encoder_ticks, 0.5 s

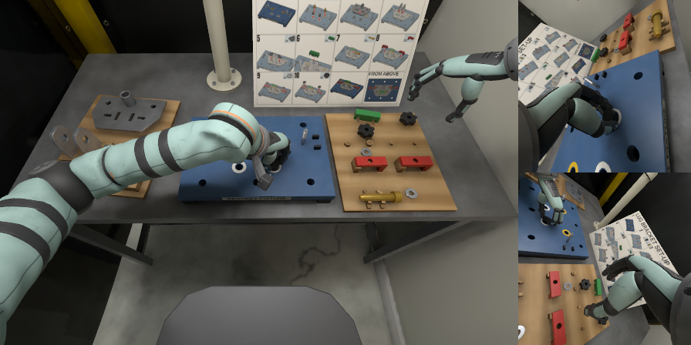R joints 42 90 -21 113 118 -72 15, 481 -316 193, 0 0 -100, 76 65 -1, 60, tips 13 3 104, 18 76 105, 3 76 105. L joints 60 30 -55 114 66 -92 65, 444 -34 55, 0 0 -100, -71 71 0, 20, tips 13 -23 104, 20 -55 105, 5 -55 105. Torso joints 205. Base. Head 0 50. Camera 157 -2 509, 50 0 -87, 0 -100 0
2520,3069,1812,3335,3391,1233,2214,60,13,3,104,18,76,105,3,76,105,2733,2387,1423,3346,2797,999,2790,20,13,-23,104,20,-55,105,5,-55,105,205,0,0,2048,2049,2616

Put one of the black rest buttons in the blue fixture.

2520,3069,1812,3335,3391,1233,2214,60,13,3,104,17,76,105,3,76,105,2731,2386,1422,3345,2793,1002,2788,27,13,-19,104,20,-59,105,5,-59,105,205,0,0,2048,2049,2616
